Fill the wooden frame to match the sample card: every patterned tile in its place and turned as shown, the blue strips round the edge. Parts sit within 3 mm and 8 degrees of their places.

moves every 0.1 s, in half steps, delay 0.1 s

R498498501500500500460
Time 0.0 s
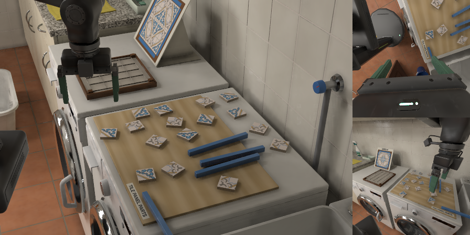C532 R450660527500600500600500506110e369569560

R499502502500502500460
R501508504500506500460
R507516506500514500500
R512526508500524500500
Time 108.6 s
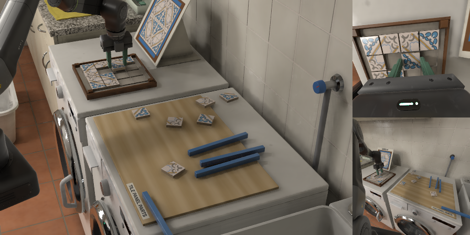C532 R445723699495599513593500536048e401615627

R501506498
hold
hold
R499500498500500500514
hold
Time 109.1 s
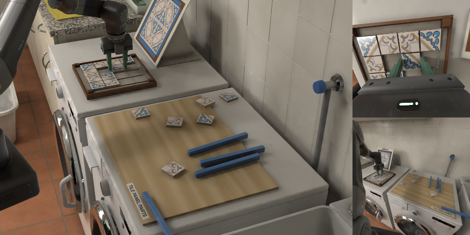C532 R445725699495599513593500536048e402616628

hold
hold
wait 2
R501484498
R504470495
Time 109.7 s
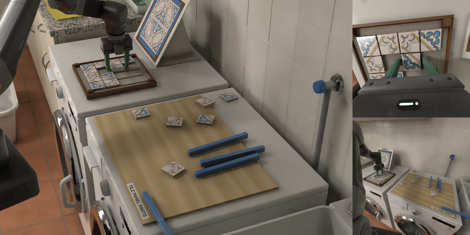C532 R445725699495599513593500536062e402616628

R515454486500504500500
R531448472500510500500
R554454458498520499500
R571468444496526499500
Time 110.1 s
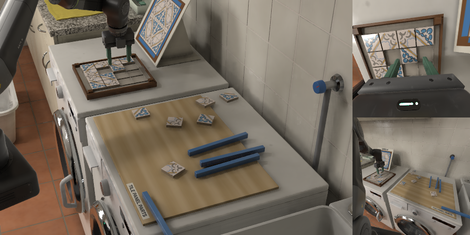C532 R449716696496599513595500533062e402611624

R581480439496530499500
R582486437496534499500
R582492437496536499500
R582496437496536501500
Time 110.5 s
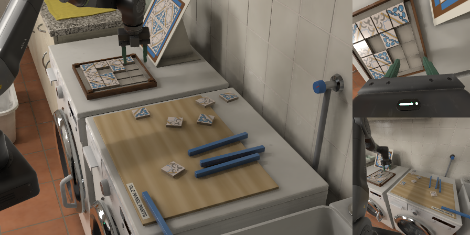C532 R466711684499599511599500510062e410609618

R580498436496534501500
R580500436496534499500
R580498436498534499500
R582498437498534501500
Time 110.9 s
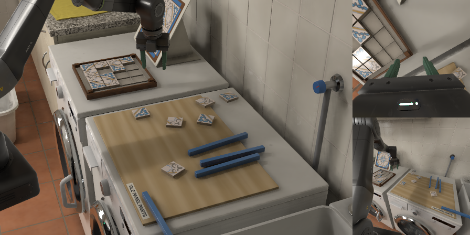C532 R484711670501600508599500483062e419611613

R582500437496534501500
R580500436496534501500
R578500436496534501500
R579504438496534501500
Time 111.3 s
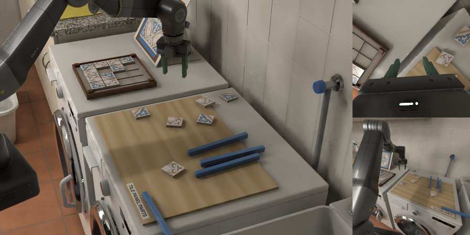C532 R503711656502600505591500458062e430615608

R577510439498534501500
R574516443498534501500
R561520451498534501500
R542524465498530501500
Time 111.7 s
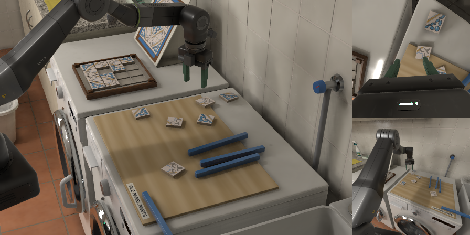C532 R520713643501600502576500435062e441624603

R523522478498522501500
R509518490498512501500
R503510497500506500500
R498502499
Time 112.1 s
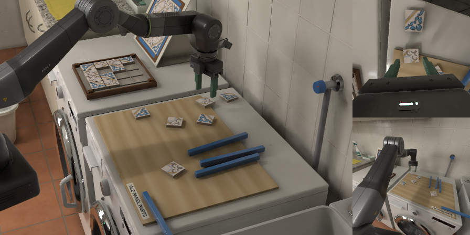C532 R527719638500600500564500423062e446632602

hold
hold
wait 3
R496498501
hold
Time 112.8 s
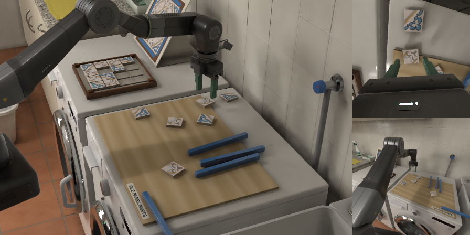C532 R527719638500600500563500423062e446632602

hold
hold
R498508499
R496518499
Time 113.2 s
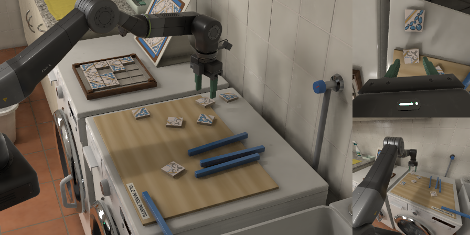C532 R526719638500600500563500423062e446632602

R496526499
R498526499
R498522499
R498514499500500500478
